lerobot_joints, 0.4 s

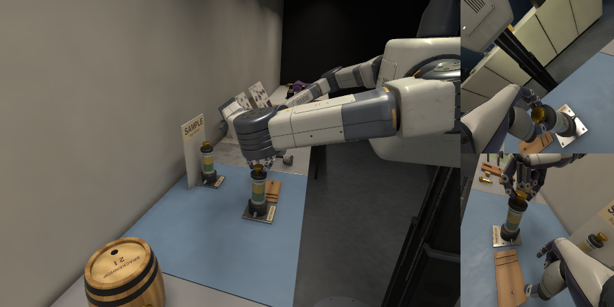R joints 63 64 -91 107 89 -34 -12, 470 -203 134, -13 12 -98, 64 77 1, 41, tips 15 8 125, 15 85 126, 6 43 74, -10 40 66, -21 39 60. L joints 75 5 -87 68 108 -105 -119, 458 -16 203, 0 -1 -100, 100 -8 0, 31, tips 16 -25 124, 24 -70 125, 6 -71 125, -10 -43 56, -22 -41 51. Torso joints 873. Base. Camera 283 722 608, 32 -85 -42, -94 -34 -4
{"right_j1.pos": 63.4, "right_j2.pos": 63.5, "right_j3.pos": -91.0, "right_j4.pos": 106.7, "right_j5.pos": 89.0, "right_j6.pos": -34.1, "right_j7.pos": -11.9, "right_grip.pos": 42, "right_thumb_x.pos": 15.4, "right_thumb_y.pos": 8.4, "right_thumb_z.pos": 124.6, "right_index_x.pos": 14.8, "right_index_y.pos": 85.1, "right_index_z.pos": 125.5, "right_middle_x.pos": 6.5, "right_middle_y.pos": 43.4, "right_middle_z.pos": 74.2, "right_ring_x.pos": -10.0, "right_ring_y.pos": 40.2, "right_ring_z.pos": 65.8, "right_little_x.pos": -21.2, "right_little_y.pos": 39.2, "right_little_z.pos": 59.6, "left_j1.pos": 75.0, "left_j2.pos": 5.3, "left_j3.pos": -87.2, "left_j4.pos": 68.0, "left_j5.pos": 107.8, "left_j6.pos": -104.6, "left_j7.pos": -118.8, "left_grip.pos": 33, "left_thumb_x.pos": 15.7, "left_thumb_y.pos": -24.7, "left_thumb_z.pos": 123.9, "left_index_x.pos": 24.4, "left_index_y.pos": -70.5, "left_index_z.pos": 125.0, "left_middle_x.pos": 6.1, "left_middle_y.pos": -71.4, "left_middle_z.pos": 125.2, "left_ring_x.pos": -9.9, "left_ring_y.pos": -42.9, "left_ring_z.pos": 55.8, "left_little_x.pos": -21.7, "left_little_y.pos": -41.5, "left_little_z.pos": 50.7, "t1.pos": 873.3, "forward.pos": 0.0, "left.pos": 0.0, "turn_left.pos": 0.0}

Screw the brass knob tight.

{"right_j1.pos": 63.4, "right_j2.pos": 63.5, "right_j3.pos": -91.0, "right_j4.pos": 106.7, "right_j5.pos": 89.0, "right_j6.pos": -34.1, "right_j7.pos": -11.8, "right_grip.pos": 42, "right_thumb_x.pos": 15.4, "right_thumb_y.pos": 8.2, "right_thumb_z.pos": 124.6, "right_index_x.pos": 14.8, "right_index_y.pos": 85.8, "right_index_z.pos": 125.5, "right_middle_x.pos": 6.5, "right_middle_y.pos": 43.4, "right_middle_z.pos": 74.3, "right_ring_x.pos": -9.9, "right_ring_y.pos": 40.3, "right_ring_z.pos": 65.6, "right_little_x.pos": -21.0, "right_little_y.pos": 39.2, "right_little_z.pos": 59.7, "left_j1.pos": 75.0, "left_j2.pos": 5.2, "left_j3.pos": -87.2, "left_j4.pos": 68.0, "left_j5.pos": 107.7, "left_j6.pos": -104.6, "left_j7.pos": -118.8, "left_grip.pos": 49, "left_thumb_x.pos": 14.8, "left_thumb_y.pos": -16.4, "left_thumb_z.pos": 123.9, "left_index_x.pos": 24.0, "left_index_y.pos": -78.0, "left_index_z.pos": 125.1, "left_middle_x.pos": 6.1, "left_middle_y.pos": -77.9, "left_middle_z.pos": 125.2, "left_ring_x.pos": -9.9, "left_ring_y.pos": -40.8, "left_ring_z.pos": 60.5, "left_little_x.pos": -21.3, "left_little_y.pos": -39.9, "left_little_z.pos": 55.3, "t1.pos": 873.3, "forward.pos": 0.0, "left.pos": 0.2, "turn_left.pos": 0.0}
